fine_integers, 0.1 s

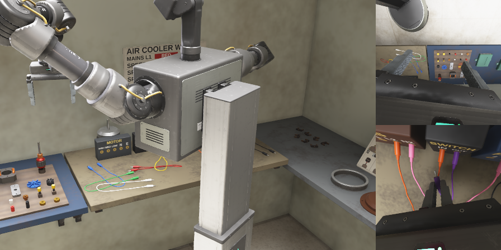R 364 -617 82, 22 -2 -98, -8 -100 0, 11. L 358 300 506, 0 0 -100, 64 77 0, 110. Base. Camera -737 1063 969, 55 -74 -39, -80 -60 2
36353,-61733,8156,31113,-1300,3427,1079,35757,30050,50636,10741,29512,32,11000,0,0,0

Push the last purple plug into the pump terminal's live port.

32949,-67643,7688,29893,-5079,5384,692,35869,30188,50566,10740,29516,26,11000,5,0,0
